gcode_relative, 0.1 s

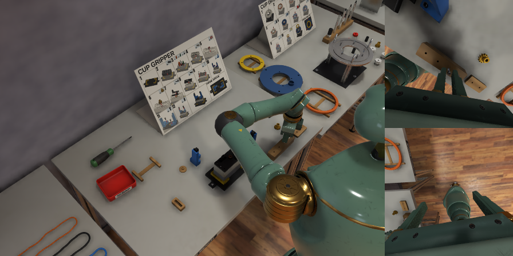R 330 -360 233, -1 0 -100, -77 -64 0, 110. L 453 9 58, 0 -1 -100, 81 -58 0, 15. Base. Camera -325 598 1184, 62 -17 -76, -26 -97 0

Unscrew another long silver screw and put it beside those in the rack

T2 G91 G1 X0.2 Y-0.1 Z2.8 A0.0 B0.0 C0.0 S22.9
